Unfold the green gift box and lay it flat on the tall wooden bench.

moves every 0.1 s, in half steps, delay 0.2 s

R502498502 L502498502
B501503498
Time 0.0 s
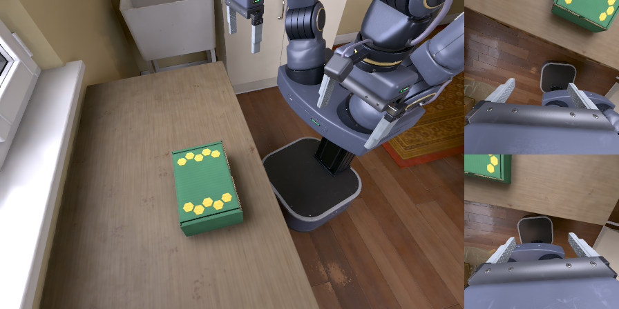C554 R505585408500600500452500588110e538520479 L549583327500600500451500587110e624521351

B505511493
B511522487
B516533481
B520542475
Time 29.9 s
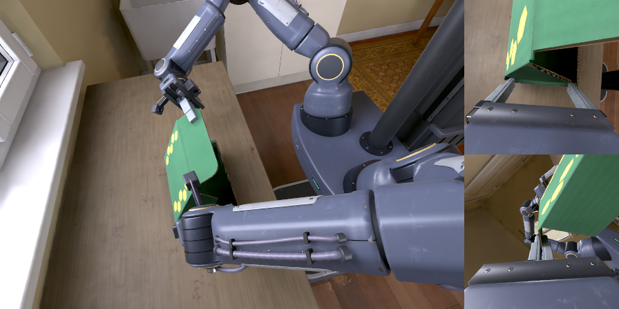C554 R474595345540493409551584516002e503559439 L480634302486589544596500529110e552538263

R479484493508500473500
R488490497506500483500
hold
R502498500
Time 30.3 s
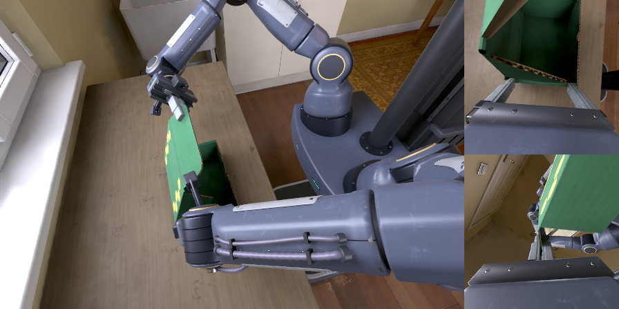C554 R468591343538490408568570521002e502559437 L480634302486589544596500529110e552538263

hold
R500498500500500500500
R492494498502500490500
R483488494506500481500
R475484492509500471500
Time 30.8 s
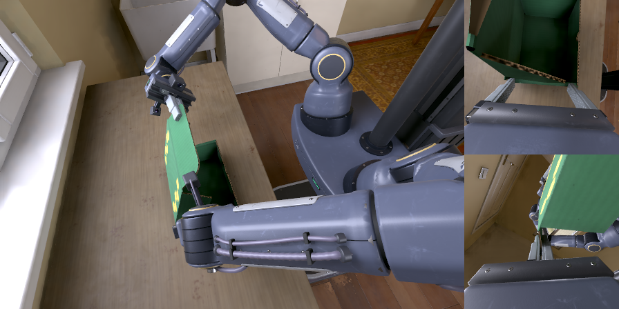C554 R467591343538490408571567522002e501559436 L480634302487589544596500529110e552538263

R469484491509500467500
R467484491510500465500
R467486491510500463500
R467488491510500463500
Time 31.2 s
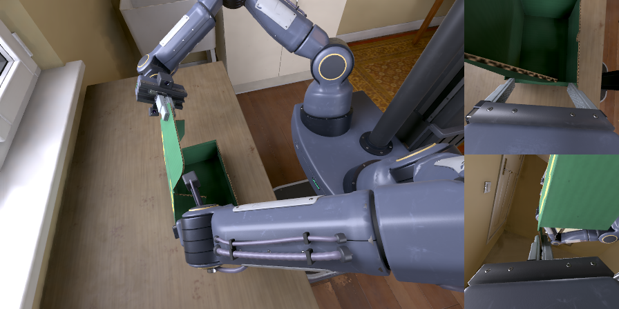C554 R461588340535488407585546526002e499560433 L480634302487589544596500529110e552538263

R467488491510500463500 L502508502498500500500
R467490491510500465500
R463492490510500465500
R463496490510500463500
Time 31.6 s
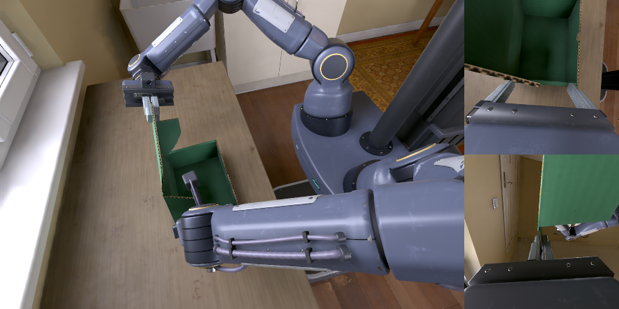C554 R453586338532487406594520529002e497561429 L480634302487589543596500529110e552538263

R465496490510500463500
R465498490510500465500
R465500490508500465500
R465502492508500463500
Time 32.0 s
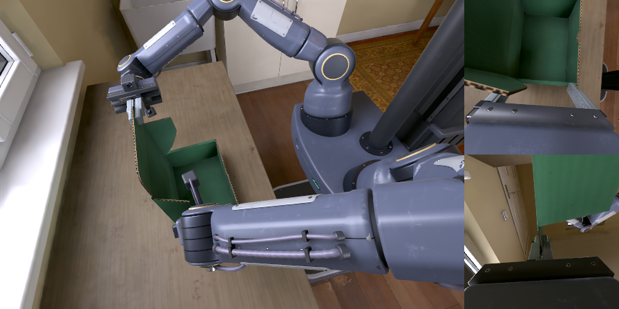C554 R445586335528487405595492529002e494564424 L480634302487589543596500529110e552538263

R465504492510500463500
R465508492510500465500
R467510493508500465500
R469512493508500463500
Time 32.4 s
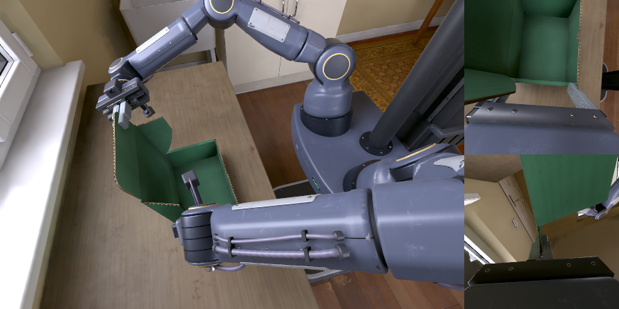C554 R437587333524488404589464527002e491568419 L480634302487589544596500529110e551538263

R469514491510500463500
R472514489510500465500
R473516492509500469500
R479514493506500473500
